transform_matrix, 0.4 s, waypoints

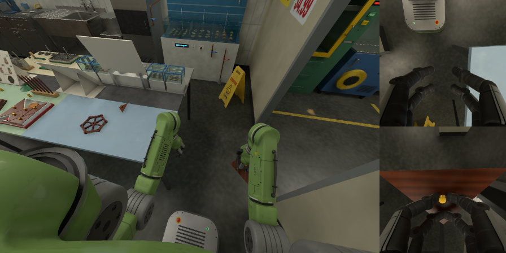R 413 -170 1020, 0 -1 -100, -100 -4 0, 8, tips 18 -12 145, 18 13 145, -18 6 145, -18 -3 146. L 409 180 1000, 0 0 -100, 5 100 0, 30, tips 19 23 147, 18 -23 147, -18 -23 146, -18 23 146. Base. Camera 104 18 1660, 59 15 -79, 24 -97 0
right matrix: 0.036 -0.999 -0.001 0.413 -0.999 -0.036 -0.005 -0.170 0.005 0.001 -1.000 1.020; gripper: 0.008; thumb: 0.018 -0.012 0.145; index: 0.018 0.013 0.145; middle: -0.018 0.006 0.145; ring: -0.018 -0.003 0.146
left matrix: -0.999 0.052 -0.001 0.409 0.052 0.999 0.003 0.180 0.001 0.003 -1.000 1.000; gripper: 0.030; thumb: 0.019 0.023 0.147; index: 0.018 -0.023 0.147; middle: -0.018 -0.023 0.146; ring: -0.018 0.023 0.146
base: 0.000 0.000 0.000

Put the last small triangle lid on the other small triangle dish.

right matrix: 0.036 -0.999 -0.006 0.413 -0.999 -0.036 -0.002 -0.172 0.002 0.007 -1.000 1.020; gripper: 0.000; thumb: 0.018 0.017 0.128; index: 0.018 -0.029 0.116; middle: -0.018 -0.035 0.114; ring: -0.018 0.036 0.113
left matrix: -0.999 0.043 -0.003 0.410 0.043 0.999 -0.001 0.178 0.002 -0.001 -1.000 1.000; thumb: 0.019 0.022 0.146; index: 0.018 -0.024 0.147
base: 0.000 0.013 0.000
